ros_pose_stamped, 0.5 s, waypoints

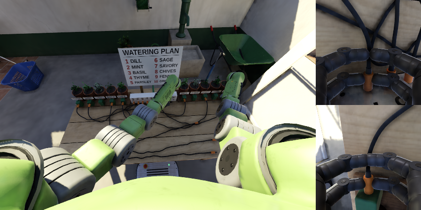R 554 -606 43, -6 -31 -95, 0 95 -31, 0, tips 18 -5 130, 18 3 130, -18 11 129, -18 -11 130. L 548 -53 40, -6 30 -95, -2 95 31, 0, tips 19 8 131, 18 -7 131, -18 -11 129, -18 12 129. Base. Camera 103 -8 763, 52 -3 -85, -6 -100 0
right_pose: {position: {x: 0.5541, y: -0.6060, z: 0.0426}, orientation: {x: -0.007, y: -0.987, z: 0.159, w: 0.028}}
right_gripper: {position: 0.0000}
right_thumb: {thumb_x: 0.0181, thumb_y: -0.0047, thumb_z: 0.1298}
right_index: {index_x: 0.0184, index_y: 0.0033, index_z: 0.1302}
right_middle: {middle_x: -0.0184, middle_y: 0.0112, middle_z: 0.1294}
right_ring: {ring_x: -0.0184, ring_y: -0.0115, ring_z: 0.1296}
left_pose: {position: {x: 0.5483, y: -0.0534, z: 0.0402}, orientation: {x: 0.013, y: -0.987, z: -0.155, w: 0.029}}
left_gripper: {position: 0.0000}
left_thumb: {thumb_x: 0.0189, thumb_y: 0.0083, thumb_z: 0.1311}
left_index: {index_x: 0.0184, index_y: -0.0068, index_z: 0.1309}
left_middle: {middle_x: -0.0184, middle_y: -0.0111, middle_z: 0.1288}
left_ring: {ring_x: -0.0184, ring_y: 0.0115, ring_z: 0.1289}
base: {forward: 0.0000, left: 0.0000, turn_left: 0.000}

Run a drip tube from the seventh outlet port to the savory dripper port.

right_pose: {position: {x: 0.5540, y: -0.6056, z: 0.0423}, orientation: {x: -0.006, y: -0.987, z: 0.158, w: 0.029}}
right_gripper: {position: 0.0221}
right_thumb: {thumb_x: 0.0181, thumb_y: -0.0179, thumb_z: 0.1308}
right_index: {index_x: 0.0184, index_y: 0.0216, index_z: 0.1305}
right_middle: {middle_x: -0.0184, middle_y: 0.0191, middle_z: 0.1305}
right_ring: {ring_x: -0.0184, ring_y: -0.0192, ring_z: 0.1309}
left_pose: {position: {x: 0.5479, y: -0.0531, z: 0.0394}, orientation: {x: 0.013, y: -0.987, z: -0.155, w: 0.029}}
left_gripper: {position: 0.0222}
left_thumb: {thumb_x: 0.0179, thumb_y: 0.0194, thumb_z: 0.1303}
left_index: {index_x: 0.0184, index_y: -0.0203, index_z: 0.1304}
left_middle: {middle_x: -0.0184, middle_y: -0.0199, middle_z: 0.1311}
left_ring: {ring_x: -0.0184, ring_y: 0.0197, ring_z: 0.1313}
